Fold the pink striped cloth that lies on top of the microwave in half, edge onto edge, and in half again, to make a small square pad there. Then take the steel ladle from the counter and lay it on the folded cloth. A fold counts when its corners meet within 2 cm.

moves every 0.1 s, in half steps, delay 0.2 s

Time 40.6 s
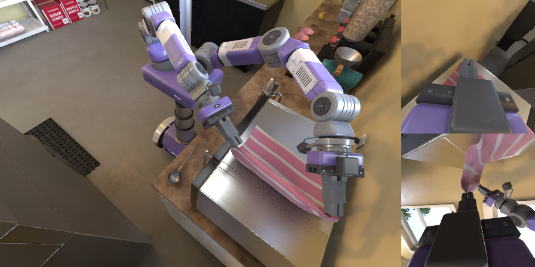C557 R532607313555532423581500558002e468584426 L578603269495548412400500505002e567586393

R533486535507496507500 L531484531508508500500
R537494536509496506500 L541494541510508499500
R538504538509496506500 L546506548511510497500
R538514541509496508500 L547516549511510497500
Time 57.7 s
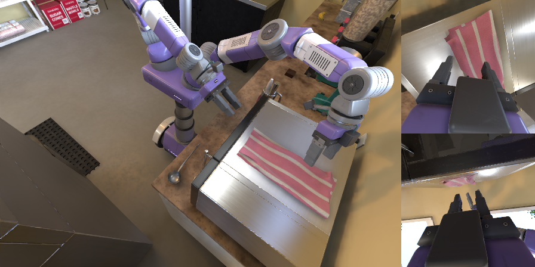C557 R535619353570544444558511581034e443568436 L590620309502596471410489457070e564581394

R480496520473482516500 L463508506520474506500
R483496520473482516500 L463508509521472507500
R483496520475482517500 L463508509523472505500
R483496520475482517500 L462508507520474506500
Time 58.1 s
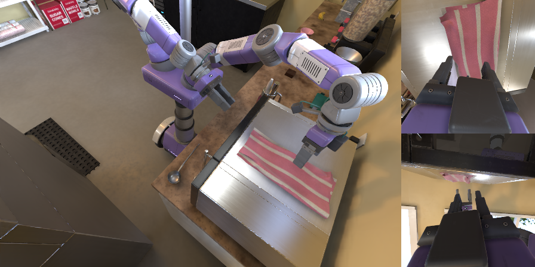C557 R531618357572542445545532583034e434569436 L583621310503599485420493440070e559584387

R483496520476482516500 L465506505518476504500
R489496511486490509500 L479502504511486503500
L493502501
L501500501
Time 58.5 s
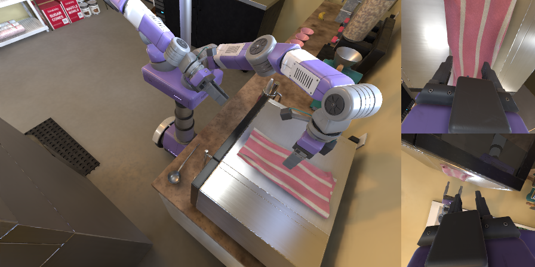C557 R527617362574541446529552580034e428569438 L575623311500600500433500426070e554588379

hold
L496500501
L479502513
L459504527e513446555
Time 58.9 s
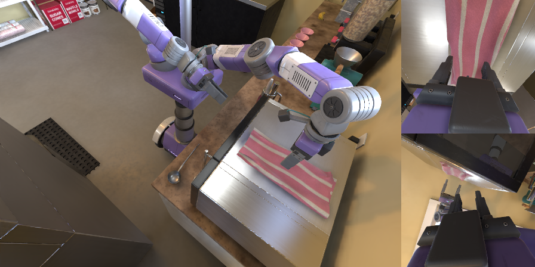C557 R527617362574540446529552580034e428569438 L575623312500600500434500425070e554587380

R500500503 L449504537e502438561
L440504544
L432508546
L440510541
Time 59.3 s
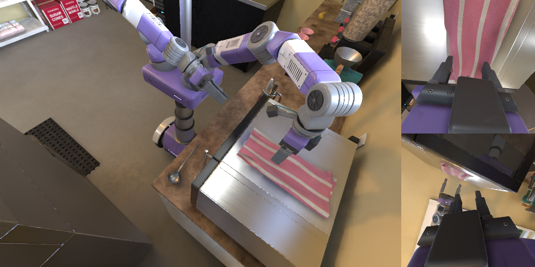C557 R527617362574540447529552580034e428569438 L566624318500600500434500425070e555574393

L451512536
L465518524
L478522517501500501500
L486524509
